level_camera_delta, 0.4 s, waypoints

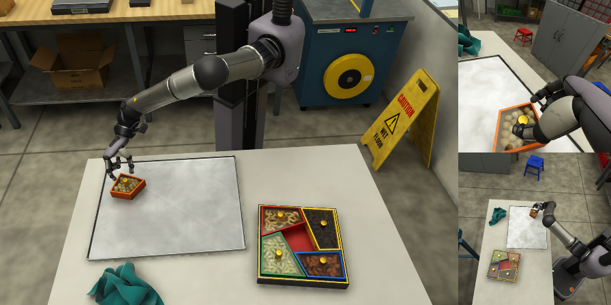R -327 811 693, 26 86 -43, -86 0 -51, 25, tips 13 13 105, 12 66 106, 5 36 62, -8 34 55. Base. Camera 894, 0 72 69, 100 0 0

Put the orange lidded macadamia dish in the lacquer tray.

R497511501500501500500t500499500i500500499m500500500r500500500 B500500500
